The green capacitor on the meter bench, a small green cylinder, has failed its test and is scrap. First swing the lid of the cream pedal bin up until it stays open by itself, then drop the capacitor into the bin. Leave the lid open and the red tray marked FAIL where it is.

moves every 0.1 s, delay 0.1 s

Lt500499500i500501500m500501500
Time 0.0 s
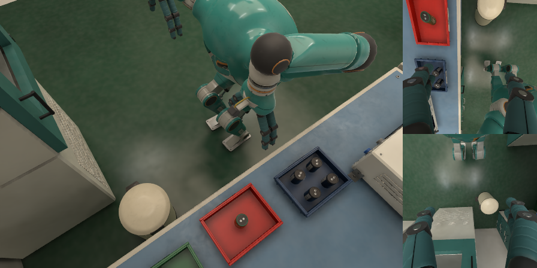C562 R469631422500600500557500418126t500425646i512574647m488574647e439609479 L530642334501600500443500582126t500575645i512426647m488426647e591613366

L501503491499501502500t500491500i500509500m500509500e503508491
L502507477498503506500t500488500i500512500m500512500e507517483
L503512464497505509500t500489500i500511500m500511500
L504517456495506510500t500491500i500511500m500511500
L504520453495506510500t500493500i500511500m500511500
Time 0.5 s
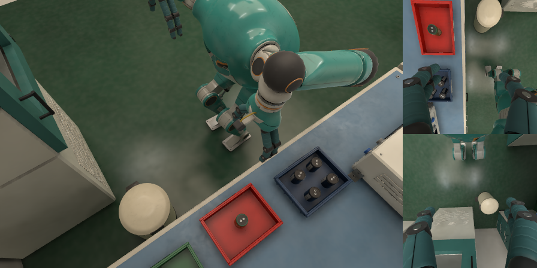C562 R469631422500600500557500418126t500425646i512574647m488574647e439609479 L531647320489599496449498586105t500562646i512440647m488440647e595622357

L503523453494506511500t500494500i500511500m500511500
L502526454494506511500t500494500i500511500m500511500e510519491
L502528456494506510500t500494500i500511500m500511500
L502530459494505509500t500493500i500510500m500510500
L501531461494504508500t500492500i500504500m500504500
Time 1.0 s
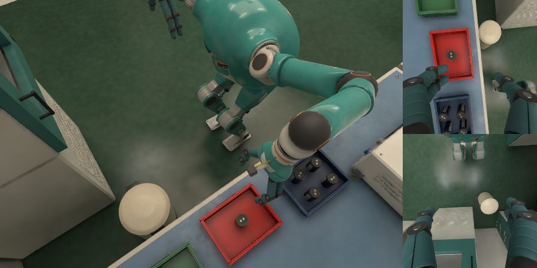C562 R469630422500600500557500418126t500425646i512574647m488574647e439609479 L532660297471595490459497591082t500553646i512455647m488455647e599631352

L500529467495504507500t500491500i500504500m500504500
L500526473496503505500t500491500
L500518483497502504500t500500499i500504500m500504500
L501508493t500492499i500511499m500511499
Lt500500499i500501500m500501500
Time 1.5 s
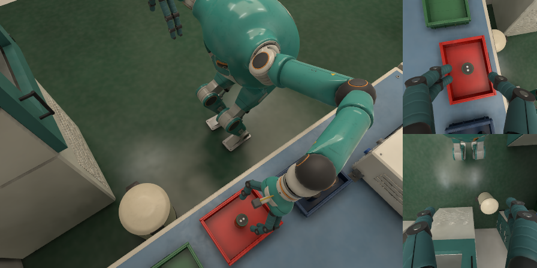C562 R469631422500600500557500418126t500425646i512574647m488574647e439609479 L532673283460591486464499593067t500544646i512460647m488460647e600636350

Lt500490499i500505499m500505499
Lt500499500i500499500m500499500
L496511497t500495500i500504500m500504500
L490529493t500500501i500500501m500500501
L489538493t500493500i500505500m500505500
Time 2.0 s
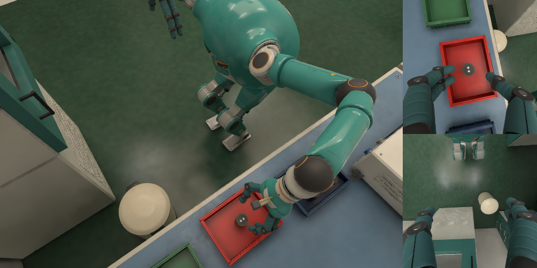C562 R469630422500600500557500418126t500425646i512574647m488574647e439609479 L531677282460591485464500593055t500538645i512466646m488466646e600636350

L493537496t500496500i500501500m500501500
L498530499t500493499i500506499m500506499
L500523500t500499500i500499500m500499500
L500515500t500501500i500499500m500499500
hold
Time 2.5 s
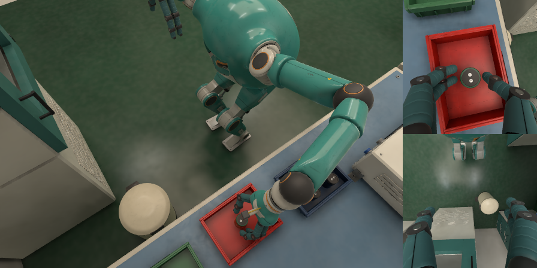C562 R469631422500600500557500418126t500425646i512574647m488574647e439609479 L529694281460591485464500593047t500532645i512468646m488468646e598638348

Li500499500m500499500
hold
Rt500501500i500499500m500499500 Li500501500m500501500
R497508497498501500500t500509500i500491500m500491500 L500501500t500496500i500505500m500505500
R493520492496503499500t500512500i500488500m500488500
R488532488493504498500t500511500i500489500m500489500 L500501500t500496500i500505500m500505500
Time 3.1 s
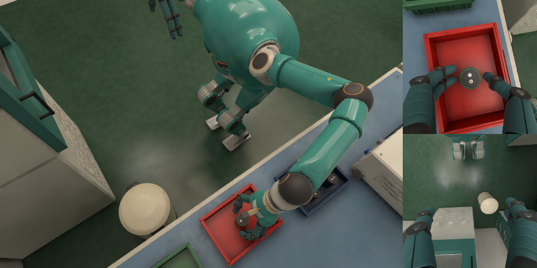C562 R468633421500600498556499417121t500430646i512568647m488568647e436611480 L529694281460591485464500593046t500532645i512470647m488470646e598638348

R484540485491505497500t500508499i500490499m500490499 Lt500496500i500505500m500505500
R483544483491506497500t500507500i500489500m500489500e477522512 Lt500496500i500505500m500505500
R483545482490507497500t500506500i500489500m500489500e479522512 Lt500496500i500505500m500505500
R484545483490506498500t500506500i500489500m500489500e480524512 Lt500496500i500505500m500505500
R484546483490506498500t500507500i500496500m500496500e481525510 Lt500496500i500505500m500505500
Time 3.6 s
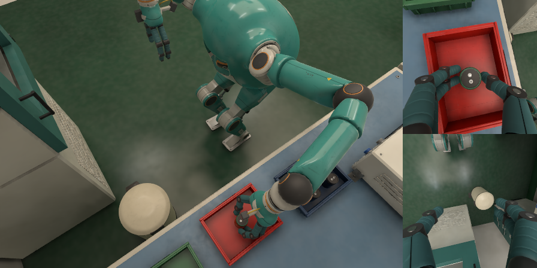C562 R460653412503599484547484413094t500442646i512553647m488553647e426620484 L529694281460591485464500593034t500527645i512476646m488476646e598638348

R483546482490506497500t500508500i500496500m500496500e482526510 Lt500501500i500505500m500499500
R483544483490506497500i500500499m500500499e484525510 Li500505500m500499500
R484545483490506497500t500501500i500495500m500495500e485527508 L500501500t500497499i500502499m500503499
R484545482490506498500t500500499i500498500m500498500e487526506 Lt500489497i500505498m500508498
R484545482490506498500e488526507 L500494500t500488497m500509498
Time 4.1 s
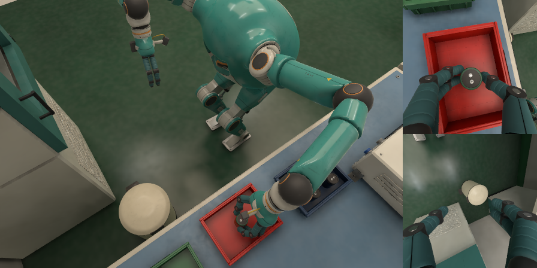C562 R451678402504594466536466413079t500451646i512547646m488547646e417634489 L529694281460591485464500593031t500527645i512481647m488477647e598638348

R483545483490507497500t500508500i500494500m500494500e489529505 L500484500t500491498i500503499m500507498
R483545483490507497500t500503500i500501500m500501500e490529504 L498472501t500491498i500505499m500509498
R484545483490506498500t500505500i500497500m500497500e492528502 L493463502t500490497i500506498m500511497
R484546482490506498500t500499500i500503500m500503500e493529501 L481462505t500488496i500508497m500512496
R484546482490506497500 L466469509501500501500t500487496i500509497m500513496
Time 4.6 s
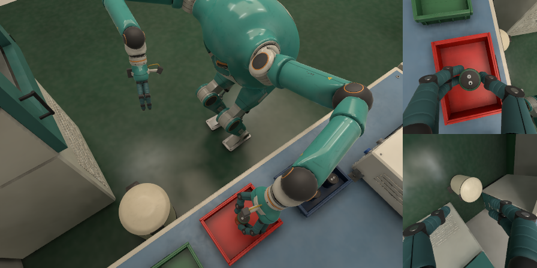C562 R442703392503586449524450417072t500454645i512543647m488543647e412649491 L527683281460590485464500593027t500523645i512482646m488478647e598638347

R484546482489506497500 L455478511501500502500t500485495i500509497m500514495
R484546482489507498500 L451485512
R483545482490507498500 L450490513501500502500
R483546481490506498500 L448493513
R483546481490507498500e503543496 L447496513500500502500e458522481
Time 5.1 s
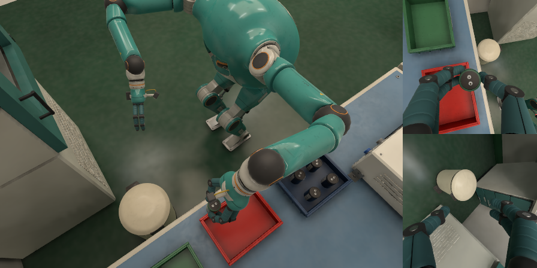C562 R433728382500575434512434426075t500454645i512545647m488545647e410669490 L504672287458590486465498593026t500523645i512482646m488478646e584649336

R483546482490507497500 L446498513500500502500
R483545482490507498500 L448499513501500502500
R482545481489507498500 L448500513501500502500
R482545481490507498500 L449501513501501502500
R483544482490507498500 L450502513500501503500
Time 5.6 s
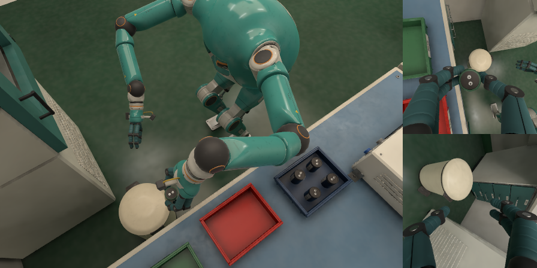C562 R423755371494560420500420440075t500454645i512545647m488545647e416700487 L472671295455588488465495594026t500523645i512482646m488478646e554658329

R485538484491506498500 L456502511500500502500
R487533487493505499500 L462502510500500502500
R490521491495504499500 L475501507
R496510497
R498501499 L499500500
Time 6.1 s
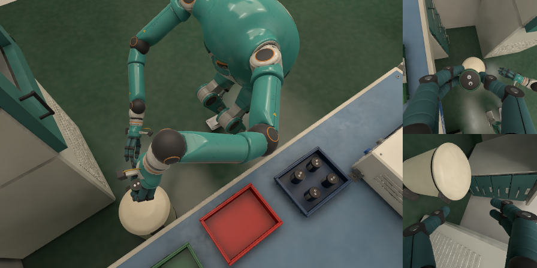C562 R417772364489550414493413450075t500454645i512545647m488545647e425716484 L453672300452587488466494594026t500523645i512482646m488478646e540659330

hold
hold
R500501500 L500499500
R500504500
R500507500e501511502 L501499500e498503500
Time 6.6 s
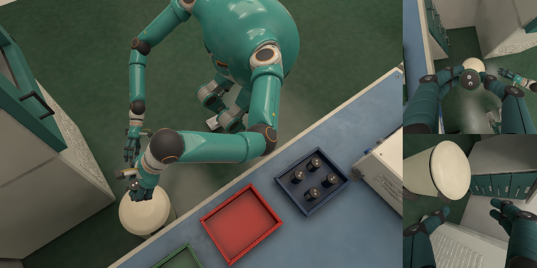C562 R416772364488550414493413451075t500454645i512545647m488545647e426716484 L453672300452587488466494594026t500523645i512482646m488478646e540659330

R500510500e501518503 Le496506500
R500513501e500521503 L500499500e494507500
R499514500e500522503 Le493507500
R500518500e500526503 Le493509500
R500519500e500527503 Le492510500
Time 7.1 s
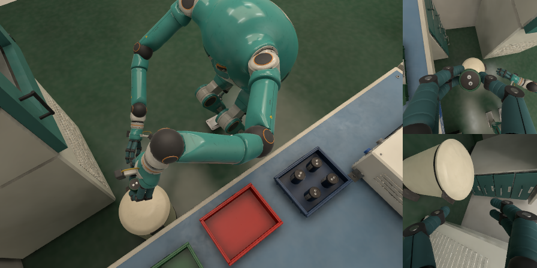C562 R417778364489550414493414450075t500454645i512545647m488545647e426725485 L453671300452587488466494594026t500523645i512482646m488478646e538662330

R499520500e500529503 L501499500e491511500
R499520500e500530503 Le490511500
R500521500e500531503 Le489511500
R499520500e500531503 L500499501e489510501
R499519500e500531503 L500500501e489510501
